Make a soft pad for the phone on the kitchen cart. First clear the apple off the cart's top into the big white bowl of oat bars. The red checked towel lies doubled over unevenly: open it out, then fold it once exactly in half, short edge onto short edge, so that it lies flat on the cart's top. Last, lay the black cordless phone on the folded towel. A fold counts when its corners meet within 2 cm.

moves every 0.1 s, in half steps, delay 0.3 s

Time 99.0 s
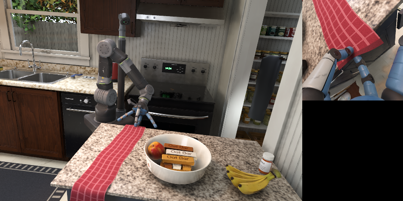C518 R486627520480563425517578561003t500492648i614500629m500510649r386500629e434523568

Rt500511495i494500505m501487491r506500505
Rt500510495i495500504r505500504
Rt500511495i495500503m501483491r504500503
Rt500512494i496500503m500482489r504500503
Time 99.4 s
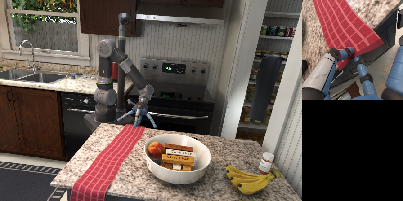C518 R486627520480563425516578561000t500494647i610500633m499509649r390500633e433523568

Ri497500502m500480489
Rt500513493i498500502m500479487r503500502
Rt500514492i497500502m501478486r503500502
Rt500515492m501477486r503500502
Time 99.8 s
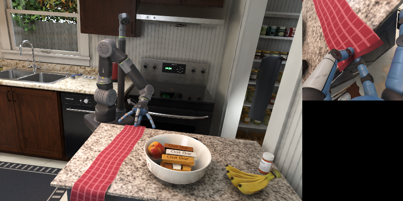C518 R486627520480563425516578560000t500494648i605500637m499510650r395500637e433523568

Rt500515491i497500502m501476485r503500502
R502494507503500500500t500516491i498500501m501474484r503500502
R503476518507500498500t500517490i497500502m501473483r503500502
R504450529513500497500t500518489i497500502m501472481
R503418537517500496500i497500502m500471481r502500501
R505394538519500495500t500519488i497500501m500470479r502500501e408540392
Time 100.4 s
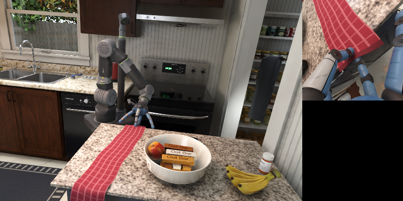C518 R486626521480563425516578561000t500495647i600500640m500509649r399500640e432523566

R502378538519502495500i498500501m500469479r502500501e416542414
R502368538521502494500t500520487i497500501m500469478r503500502e432536438
R502364538522502495500t500521486i497500501m500468477r504500502
R502362535522500495500t500522485i497500502m500467475
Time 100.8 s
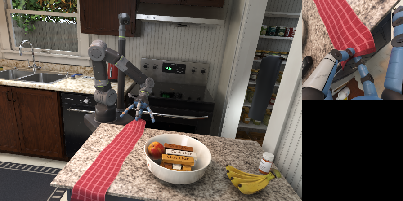C518 R487614526482570431518572568000t500495647i597500642m500509649r402500641e418529548

R503362531522500495500i497500501m501466475
R502364525521500494500t500523485i497500502m500465474r503500501
R502368520518500494500r503500501
R500370513514500493500i498500501r503500501e496498505
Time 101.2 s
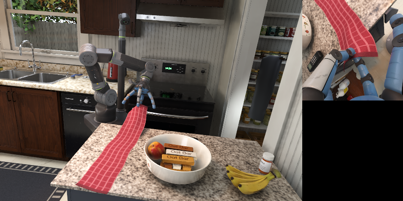C518 R487594532484578440520563575000t500496647i594500643m499508648r406500643e411533541

R499372507514498493500e492488528
R498374499512498492500t500522484e492484538
R496376489513498490500e491480548
R493400468514500493500e493486536
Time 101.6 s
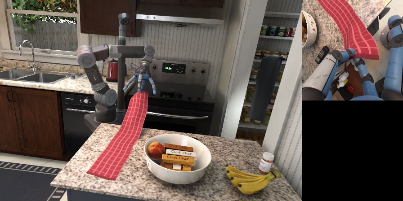C518 R488576536487584447522555581000t500496647i591500645m499508648r409500644e410534540

R488438443514500499500e490488534
R485476425513502503500e489492525
R486500423510502503500e488498514
R489510439507502504500
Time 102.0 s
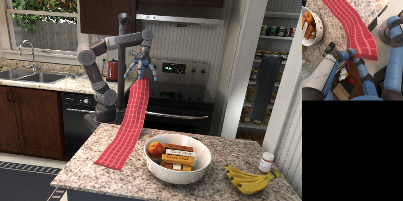C518 R487555533491588454524547585000t500496647i590500645m499508648r410500645e408531547

R492508462
hold
hold
hold
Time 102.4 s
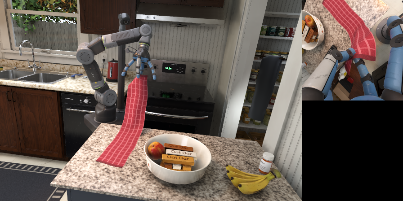C518 R485554524489591459524542587000t500496647i590500645m499508648r410500645e407531549

hold
hold
hold
hold
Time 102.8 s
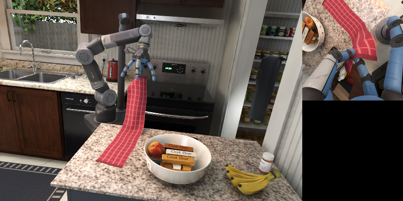C518 R485555521489591460524542588000t500496647i590500645m499508648r410500645e407531548

hold
hold
hold
hold
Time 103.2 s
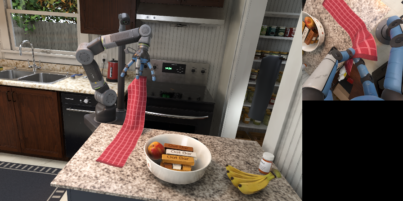C518 R485555521489591460524542588000t500496647i590500645m499508648r410500645e407531548

hold
hold
hold
hold
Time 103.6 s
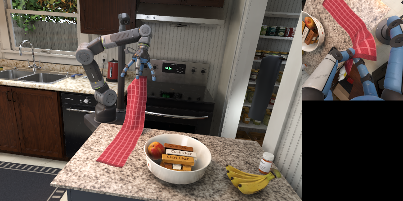C518 R485555521489591460524542588000t500496647i590500645m499508648r410500645e407531548

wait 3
R501506477
R500512453503502500500
R500520419507504498500
R498526397508506496500
R495532381509508495500
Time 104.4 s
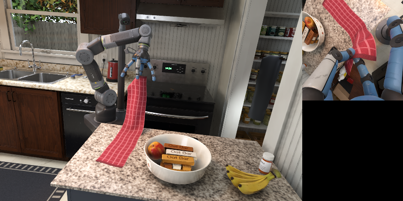C518 R485555521489591460524542588000t500496647i590500645m499508648r410500645e407531548

R490538374508508496500
R486544373510506498500
R482550375510504498500
R477554379511502496500
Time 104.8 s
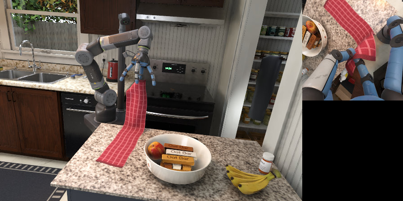C518 R485558507489593464527538589000t500496647i590500645m499508648r410500645e408532546

R471558382509500495500
R467560384509500495500
R464564387509500495500
R463568391509500495500
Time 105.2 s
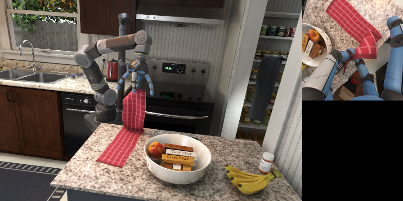C518 R482567485489595471530531590000t500496647i590500645m499508648r410500645e409536538

R464572394511500496500
R464574402511500496500
R468574411510500498500
R472574424508500496500
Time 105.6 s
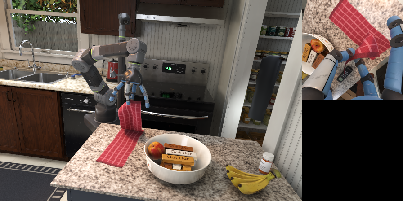C518 R477577468492597476531525592000t500496647i590500645m500508648r410500645e408542529

R476576433508500496500
R478576439508500496500
R479578444508500496500
R480580446508500496500
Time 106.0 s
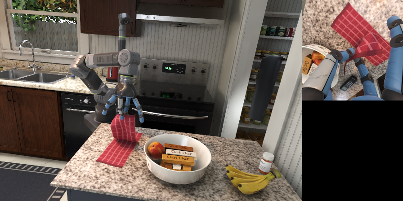C518 R472588454494598482531519593000t500496647i590500645m500508648r410500645e408549522

R480582449508500496500
R481582451508500496500
R483580455507500498500m500466474e500550466
R486570464507500498500
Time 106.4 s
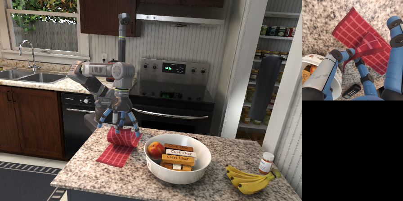C518 R469601445496599487532514594000t500496647i590500645m500508648r410500645e407556516

R491558474
R494550482504500498500
R495544488t500522485
R496542492
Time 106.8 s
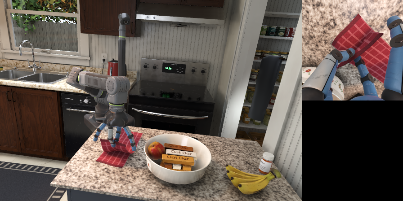C518 R466613439497600491532509594000t500497647i590500645m500507648r410500645e407563511

R497538495
R498528496
hold
hold
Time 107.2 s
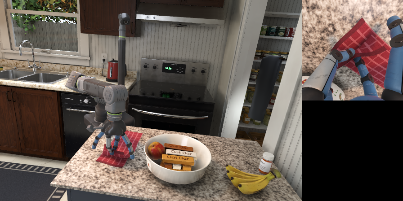C518 R465620437498600493532508594000t500497647i590500645m500507648r410500645e407566510

R500502500
hold
hold
hold
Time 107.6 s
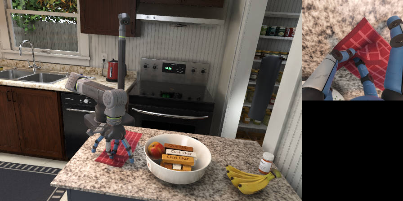C518 R465623436498600493532508594000t500497647i590500645m500507648r410500645e407566509

Rt500517488i502500499m500471479r498500499
Rt500496497i511500494m500494492r490500495
Rt500473501i514500492m500521498r482500490
Rt500467501i518500489m500531499r483500489
Rt500470500i516500489m500533501r487500491
Rt500486499m500519501r491500493
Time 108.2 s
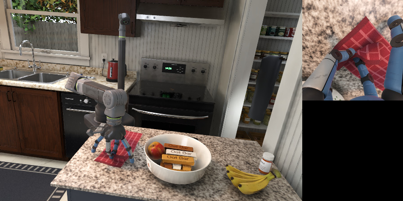C518 R465623436498600493532508594000t500493646i596500642m500508647r404500642e406566509

Rr494500495
Ri502500498m500501500
hold
hold
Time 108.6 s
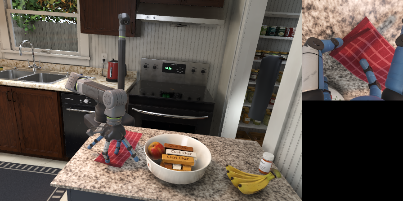C518 R465623436498600493532508594062t500461646i613500631m500539646r387500631e406566509

R494480500t500494500m500506500
R492458501t500493500m500507500
R489434504
R496420507
R516410518503496500500
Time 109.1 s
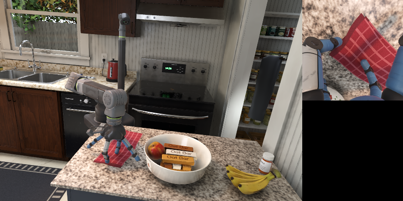C518 R465621436498600493532508594068t500458646i614500629m500541646r386500629e407565510

R540402531503494500500
R562400544504492498500
R580404554504490498500e556472505
R597422565504490498500e557476504
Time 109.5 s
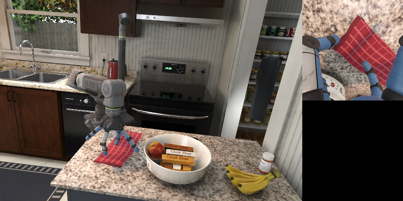C518 R465609438498600493531507595076t500454646i614500629m500545646r386500629e410561512

R607444574504490501500e557480504
R614468582504490501500e554484504
R617484585503490500500
R619496589504490498500
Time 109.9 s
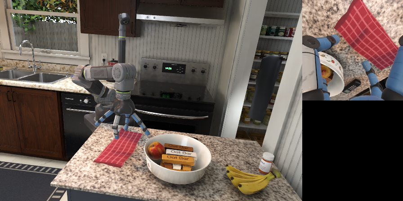C518 R476596445499600495527506596076t500454646i614500629m500546646r386500629e416557513

R619502589504490498500
R619504589504490498500
R619504589504490498500
R620504587503490500500
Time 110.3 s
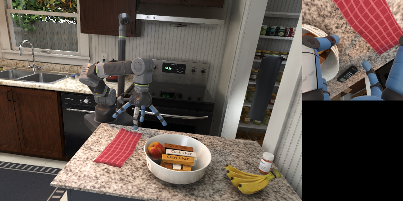C518 R496592460499600496521504598076t500454646i614500629m500546646r386500629e426554514

R620506587503490500500e580508502
R621510586504490498500
R620516577504490498500
R613530558504492498500
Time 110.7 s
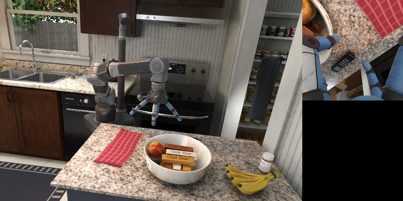C518 R515593474499600498516502599076t500454646i614500629m500546646r386500629e438554514

R601544535503494500500
R586560509501496498500
R573566491
R558566481
